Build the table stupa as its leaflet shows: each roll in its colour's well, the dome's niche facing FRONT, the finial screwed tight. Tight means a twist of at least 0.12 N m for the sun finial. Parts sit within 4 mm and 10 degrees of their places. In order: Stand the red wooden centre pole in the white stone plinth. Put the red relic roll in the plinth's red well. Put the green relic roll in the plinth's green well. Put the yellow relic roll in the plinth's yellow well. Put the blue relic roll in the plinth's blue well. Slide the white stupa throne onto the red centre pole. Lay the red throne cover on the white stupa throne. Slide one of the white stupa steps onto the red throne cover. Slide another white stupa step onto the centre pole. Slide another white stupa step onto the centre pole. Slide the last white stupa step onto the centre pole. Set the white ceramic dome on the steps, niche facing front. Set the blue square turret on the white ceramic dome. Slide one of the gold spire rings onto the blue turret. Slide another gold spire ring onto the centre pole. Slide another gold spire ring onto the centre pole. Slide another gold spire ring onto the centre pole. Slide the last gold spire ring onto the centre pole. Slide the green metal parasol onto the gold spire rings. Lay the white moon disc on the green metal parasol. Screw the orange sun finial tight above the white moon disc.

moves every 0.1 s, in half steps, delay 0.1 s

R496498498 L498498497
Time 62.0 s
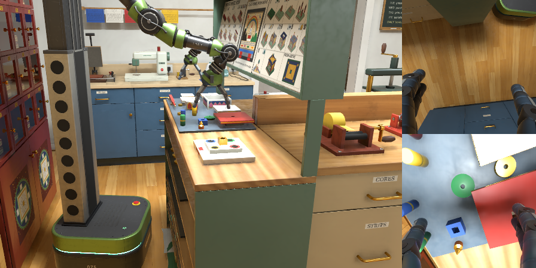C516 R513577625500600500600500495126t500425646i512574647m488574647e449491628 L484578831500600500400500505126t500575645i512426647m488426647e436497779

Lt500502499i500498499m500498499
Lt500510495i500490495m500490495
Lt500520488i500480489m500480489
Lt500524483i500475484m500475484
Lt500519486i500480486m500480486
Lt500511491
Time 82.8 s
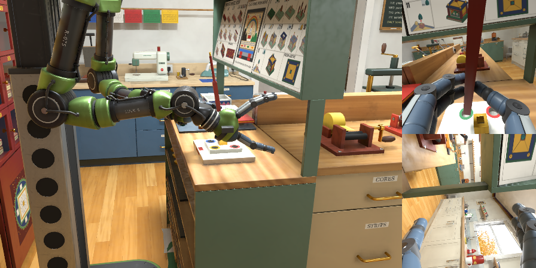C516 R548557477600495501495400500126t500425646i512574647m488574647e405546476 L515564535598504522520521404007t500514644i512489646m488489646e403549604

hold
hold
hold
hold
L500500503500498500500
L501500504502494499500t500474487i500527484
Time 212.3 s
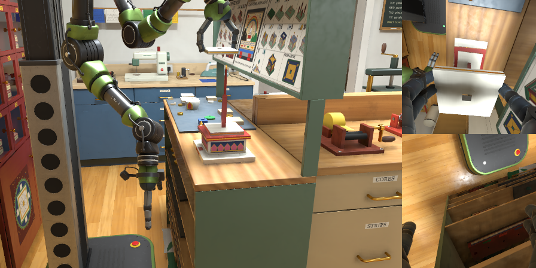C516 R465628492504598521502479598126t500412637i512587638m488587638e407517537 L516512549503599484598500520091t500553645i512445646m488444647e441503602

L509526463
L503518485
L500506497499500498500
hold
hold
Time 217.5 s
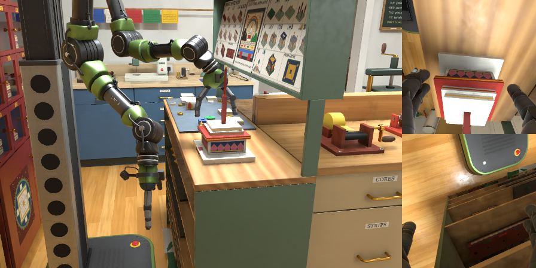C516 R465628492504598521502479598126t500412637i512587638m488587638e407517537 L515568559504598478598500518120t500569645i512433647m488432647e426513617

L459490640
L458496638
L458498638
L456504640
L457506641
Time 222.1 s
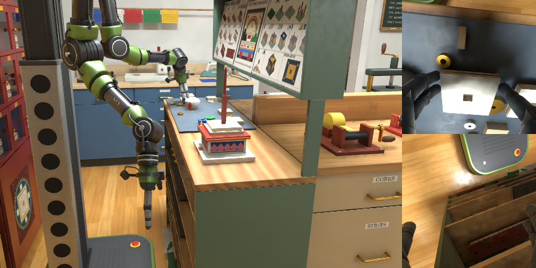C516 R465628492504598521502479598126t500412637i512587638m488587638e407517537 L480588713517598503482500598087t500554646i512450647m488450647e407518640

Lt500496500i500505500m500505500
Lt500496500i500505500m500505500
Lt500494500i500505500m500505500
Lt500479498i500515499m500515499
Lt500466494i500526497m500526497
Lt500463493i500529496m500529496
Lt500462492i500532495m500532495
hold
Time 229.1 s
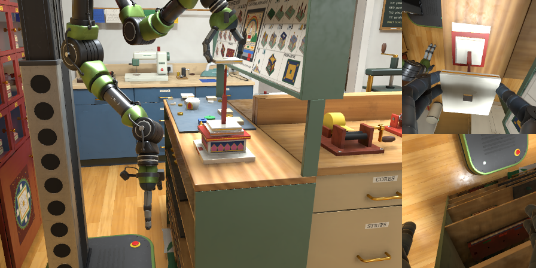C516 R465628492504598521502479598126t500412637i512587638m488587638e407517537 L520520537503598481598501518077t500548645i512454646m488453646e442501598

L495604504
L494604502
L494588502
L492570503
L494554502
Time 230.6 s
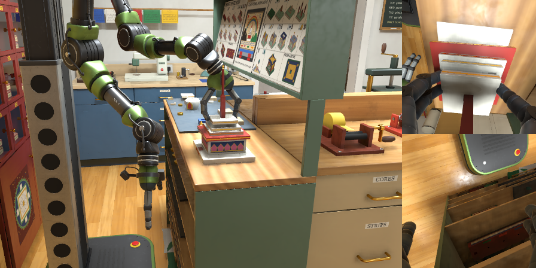C516 R466628492504598521502479598126t500412637i512587638m488587638e407517537 L518568538503598480598501518077t500548645i512454646m488454647e436506604

Lt500501500i500499500m500499500
Lt500502500i500498500m500498500
Lt500502500i500496500m500496500
Lt500503500i500495500m500496500
Lt500510500i500486500m500488500
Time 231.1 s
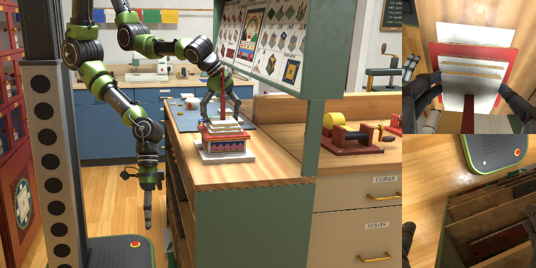C516 R465628492504598521502479598126t500412637i512587638m488587638e407517537 L518569538502598480598501518083t500552645i512453646m488452647e436506604

Lt500512500i500484500
Lt500512500i500489500
L498498501t500504500i500497500
Lt500499500i500502500
Lt500496501
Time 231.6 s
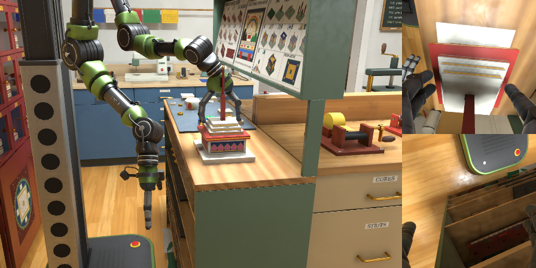C516 R465628492504598521502479598126t500412637i512587638m488587638e407517537 L518569538502598480598501518108t500564645i512438646m488440647e436506604

hold
hold
L495486516
L491478537
L480478573500498500500
L472486605500496500500i500501500
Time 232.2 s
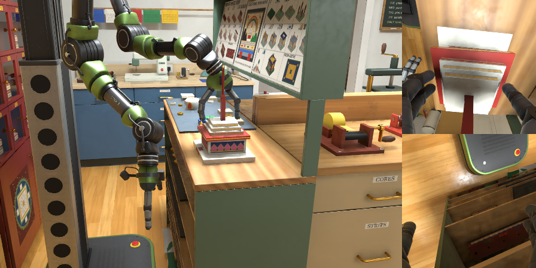C516 R465628492504598521502479598126t500412637i512587638m488587638e407517537 L518567541503598480598501518104t500561646i512440646m488440647e435507606

L466496627500490500500
L466498637500484500500t500498500i500502500m500501500
L468500638502476499500t500496501i500504501m500504501
L469500640502470499500t500498500i500503500m500503500
L467502641502466499500t500496501i500505501m500504501
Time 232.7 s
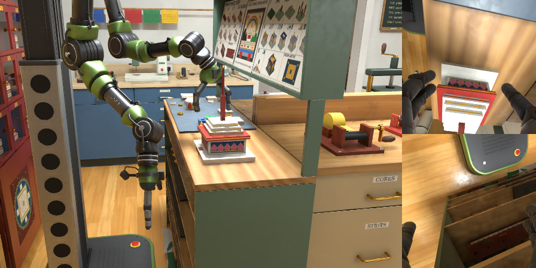C516 R465628492504598521502479598126t500412637i512587638m488587638e407517537 L512566568505598480596501528100t500559646i512442647m488442647e422515621

L466500642500462500500t500488501i500510501m500509501
L464500641501462502500t500500499i500501500m500500499
L466498640501462502500t500493500i500507500m500506500
L466500637503462500500t500503498i500497499m500498499
L465500635503460500500t500502499i500498499
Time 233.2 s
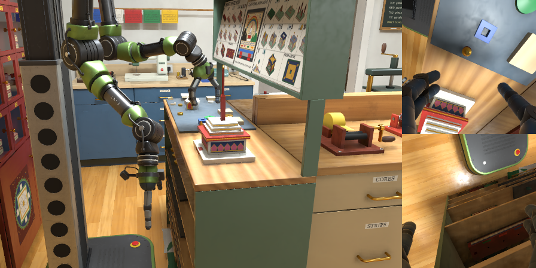C516 R465628492504598521502479598126t500412637i512587638m488587638e407517537 L507566595509598482586501550089t500554646i512448647m488447647e408518632

L465498635502460499500t500502499i500497499m500499499
L465494635502460499500t500501500i500499500
L466490637502462499500
L468488638501462502500
L469486640501462502500
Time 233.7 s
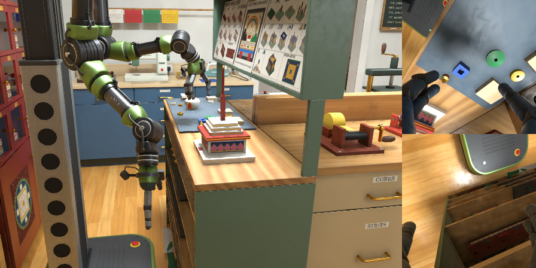C516 R465628492504598521502479598126t500412637i512587638m488587638e407517537 L500566623514598485569501573091t500554646i512447647m488447646e396518636

L469486640503462500500
L468494638503462500500
L468500638503460500500
L469506637503460500500
L472510638503460500500
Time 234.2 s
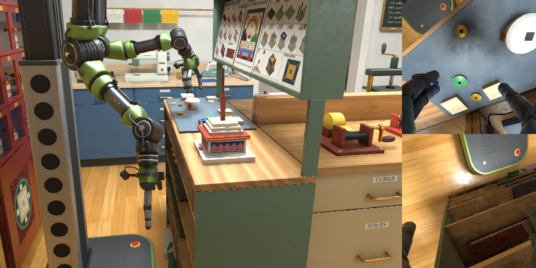C516 R465628492504598521502479598126t500412637i512587638m488587638e407517537 L494564656517598490543501590091t500555646i512447647m488447646e391518634

L472514638503462500500
L471516636503462500500
L469522637503462500500
L468526638503460500500
L469526640503460500500
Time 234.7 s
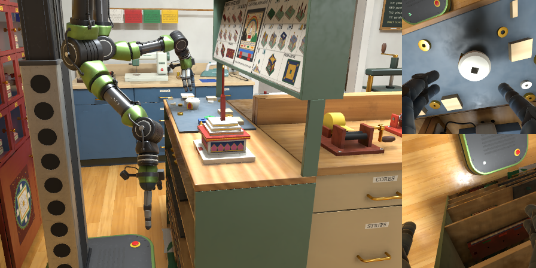C516 R465628492504598521502479598126t500412637i512587638m488587638e407517537 L488568685519598496517501599091t500555646i512447647m488447646e396518633

L467528641501462502500
L467528641503464500500
L466532640503466500500
L468532638503472500500
L471530636503478500500
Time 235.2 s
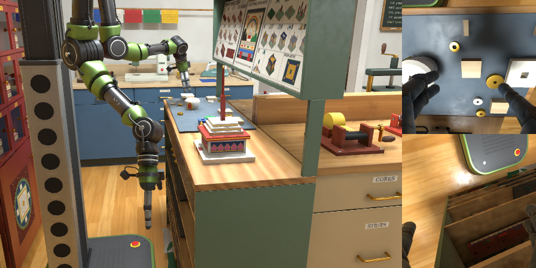C516 R465628492504598521502479598126t500412637i512587638m488587638e407517537 L482574714520598501490501600091t500555646i512447647m488447646e406518639

L473528626
L475526612501492502500
L480522589
L486516567
L491508537
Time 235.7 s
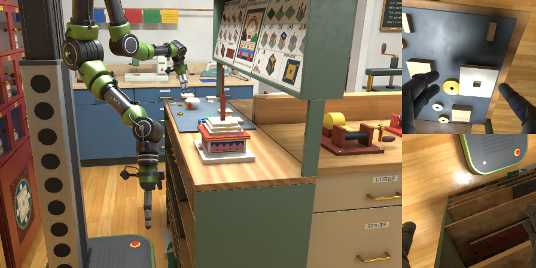C516 R465627493504598521502479598126t500412637i512587638m488587638e407517537 L478580737519598502482501598091t500555646i512447647m488447646e415516652

L496502518502500499500
hold
hold
hold
hold
hold
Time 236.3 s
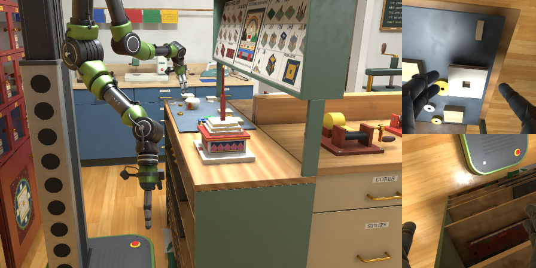C516 R465628493504598521502479598126t500412637i512587638m488587638e407517537 L477581742519598503482500598091t500555646i512447647m488447646e417515655

L499498496
hold
L499498496
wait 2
L500514497
L502528496
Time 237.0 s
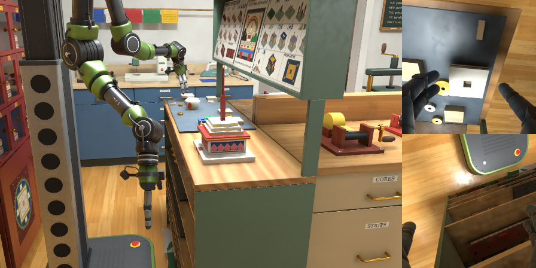C516 R465628493504598521502479598126t500412637i512587638m488587638e407517537 L477581741519598503482500598091t500555646i512447647m488447646e417515655

L502536496
L500532497t500496500i500504500m500505500
L499522498t500495500i500505500m500506501
L499514498m500506501
Lt500495500i500505500m500506500
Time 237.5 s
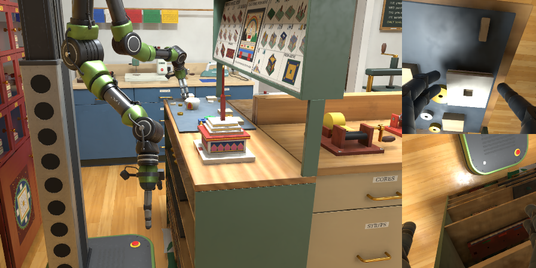C516 R465628493504598521502479598126t500412637i512587638m488587638e407517537 L478587741519598503482500598087t500553646i512448647m488449646e418515656

Lt500495500i500505500
Lt500495500i500505500m500505500
Lt500495500i500505500m500505500
L499498498t500495500i500505500m500505500
Lt500495500i500505500m500505500
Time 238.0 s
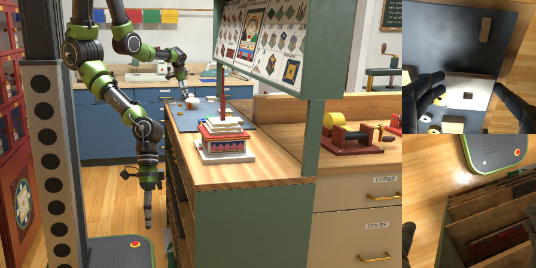C516 R465628493504598521502479598126t500412637i512587638m488587638e407517537 L478588741519598503482500598071t500545646i512456647m488457647e418515656

Lt500500499i500505500m500501500
Li500501500
Lt500486498i500509499m500510499
Lt500472495i500519497m500520497
Lt500463490i500527494m500528494
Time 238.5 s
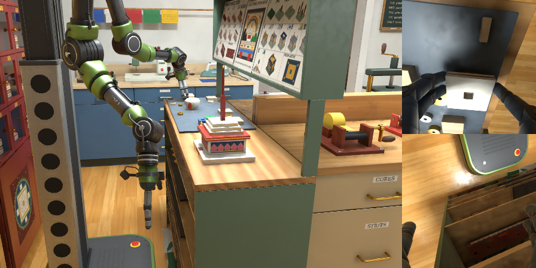C516 R465628493504598521502479598126t500412637i512587638m488587638e407517537 L478588741519598503482500598067t500543645i512459647m488459647e418515656

Li500528494
Lt500465489i500530493m500531493
Lt500465490
L499488496
L503468490
L508450471501502502500
L514440439
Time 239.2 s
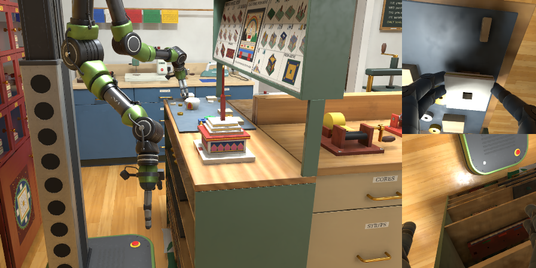C516 R465627493504598521502479598126t500412637i512587638m488587638e407517537 L478588741519598503482500598063t500540644i512459646m488459646e417515655

L519440407500506500500
L521440386500510500500
L523442376500516500500
L524444371500520500500
L525444372499526498500
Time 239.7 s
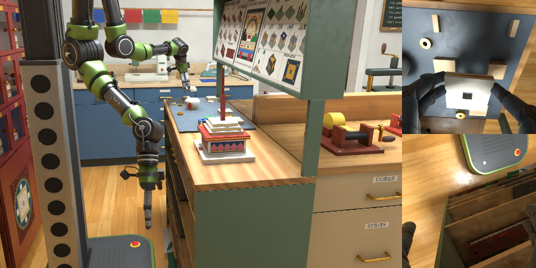C516 R465628492504598521502479598126t500412637i512587638m488587638e407517537 L482575723519598503487499599063t500540644i512459646m488459646e411517644

L528444375499530498500
L529444380497534500500
L526444379497534500500
L525442378497534500500
L525440375499534498500
